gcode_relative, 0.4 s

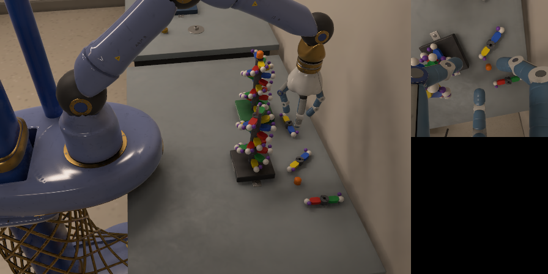R 596 4 957, -1 0 -100, 64 -77 -1, 52, tips 0 -34 147, 29 17 147, -30 17 146. Base. Camera 229 -787 1675, 11 72 -69, 99 -15 0

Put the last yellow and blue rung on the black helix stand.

G91 G1 X19.2 Y-13.5 Z-67.7 A-0.1 B0.1 C-3.2 S52.5
